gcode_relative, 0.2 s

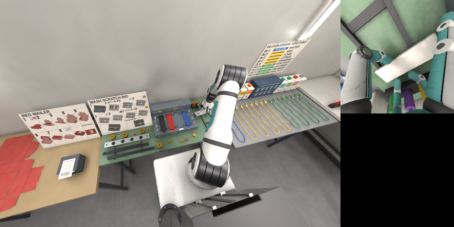R 550 -305 18, 0 0 -100, 100 8 0, 52, tips 0 -34 135, 113 -36 129, 20 28 135, -20 28 135, -110 -36 132. Base. Head -14 54. Camera 13 167 872, 56 -14 -81, -25 -97 0

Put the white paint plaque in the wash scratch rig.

G91 G1 X0.4 Y0.0 Z-3.5 A0.0 B0.0 C0.0 S52.2
